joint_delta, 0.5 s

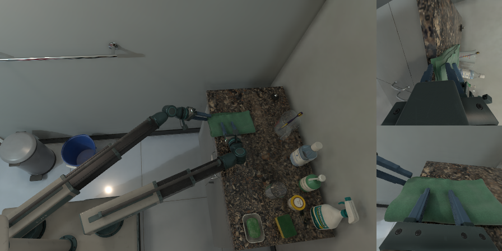R joints 72 140 140 66 -73 97, 482 -817 896, 92 0 -39, 0 -100 0, 47. L joints -54 212 211 51 -43 30, 537 -711 887, 0 -90 -43, 0 -43 90, 32. Torso joints 501. Camera -75 -442 2075, 43 -12 -90, -12 -99 7

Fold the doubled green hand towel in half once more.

R500500500499500500500 L498502502503503499500
